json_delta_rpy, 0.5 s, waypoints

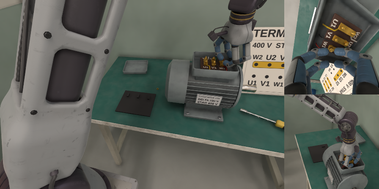R 815 -372 232, 15 -8 -99, 88 46 10, 12, tips 19 -14 130, 18 14 130, -18 14 131, -18 -14 131. Base. Camera 275 -215 535, 70 23 -68, 25 -96 -7

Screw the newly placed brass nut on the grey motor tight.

{"arm": {"position": {"x": 1.0, "y": 0.4, "z": -3.0}, "rotation": {"roll": 0.0, "pitch": 0.7, "yaw": 3.0}, "grip": 0.05, "thumb": {"thumb_x": 0.0, "thumb_y": 4.0, "thumb_z": 0.0}, "index": {"index_x": 0.0, "index_y": -4.0, "index_z": 0.0}, "middle": {"middle_x": 0.0, "middle_y": -4.0, "middle_z": 0.0}, "ring": {"ring_x": 0.0, "ring_y": 4.0, "ring_z": 0.0}}}
